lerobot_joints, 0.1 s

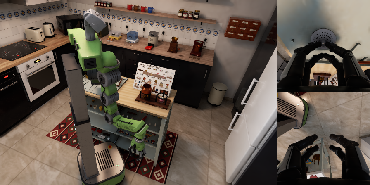R joints 70 -3 -3 123 105 158 103, 150 -498 71, -9 -4 -100, 43 -90 0, 31, tips 18 -24 147, 18 23 146, -18 24 147, -18 -24 146. L joints 73 -40 71 60 155 124 -66, 229 432 36, 26 -23 -94, 66 75 0, 7, tips 19 10 147, 18 -13 147, -18 -5 146, -18 6 146. Torso joints 807. Base. Camera -207 -1132 1109, 39 72 -58, 90 -44 6
{"right_j1.pos": 70.4, "right_j2.pos": -2.7, "right_j3.pos": -2.9, "right_j4.pos": 122.9, "right_j5.pos": 104.8, "right_j6.pos": 157.7, "right_j7.pos": 102.6, "right_grip.pos": 25, "right_thumb_x.pos": 18.3, "right_thumb_y.pos": -23.6, "right_thumb_z.pos": 146.5, "right_index_x.pos": 18.4, "right_index_y.pos": 23.4, "right_index_z.pos": 146.3, "right_middle_x.pos": -18.4, "right_middle_y.pos": 23.9, "right_middle_z.pos": 146.8, "right_ring_x.pos": -18.4, "right_ring_y.pos": -23.6, "right_ring_z.pos": 146.4, "left_j1.pos": 73.1, "left_j2.pos": -39.9, "left_j3.pos": 70.6, "left_j4.pos": 60.0, "left_j5.pos": 155.4, "left_j6.pos": 123.8, "left_j7.pos": -66.1, "left_grip.pos": 5, "left_thumb_x.pos": 18.5, "left_thumb_y.pos": 10.1, "left_thumb_z.pos": 146.6, "left_index_x.pos": 18.4, "left_index_y.pos": -12.8, "left_index_z.pos": 146.7, "left_middle_x.pos": -18.4, "left_middle_y.pos": -4.5, "left_middle_z.pos": 145.6, "left_ring_x.pos": -18.4, "left_ring_y.pos": 5.8, "left_ring_z.pos": 145.5, "t1.pos": 807.5, "forward.pos": 0.0, "left.pos": 0.0, "turn_left.pos": 0.0}

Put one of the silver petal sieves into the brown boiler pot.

{"right_j1.pos": 70.4, "right_j2.pos": -2.7, "right_j3.pos": -3.0, "right_j4.pos": 122.9, "right_j5.pos": 104.8, "right_j6.pos": 157.6, "right_j7.pos": 102.6, "right_grip.pos": 24, "right_thumb_x.pos": 18.3, "right_thumb_y.pos": -23.2, "right_thumb_z.pos": 146.5, "right_index_x.pos": 18.4, "right_index_y.pos": 22.7, "right_index_z.pos": 146.2, "right_middle_x.pos": -18.4, "right_middle_y.pos": 23.8, "right_middle_z.pos": 146.9, "right_ring_x.pos": -18.4, "right_ring_y.pos": -23.9, "right_ring_z.pos": 146.5, "left_j1.pos": 72.6, "left_j2.pos": -40.4, "left_j3.pos": 71.7, "left_j4.pos": 60.4, "left_j5.pos": 154.7, "left_j6.pos": 125.2, "left_j7.pos": -66.1, "left_grip.pos": 0, "left_thumb_x.pos": 18.5, "left_thumb_y.pos": -6.1, "left_thumb_z.pos": 138.8, "left_index_x.pos": 18.4, "left_index_y.pos": 10.7, "left_index_z.pos": 134.9, "left_middle_x.pos": -18.4, "left_middle_y.pos": 16.2, "left_middle_z.pos": 134.3, "left_ring_x.pos": -18.4, "left_ring_y.pos": -14.5, "left_ring_z.pos": 134.2, "t1.pos": 807.5, "forward.pos": 0.0, "left.pos": 0.1, "turn_left.pos": 0.0}
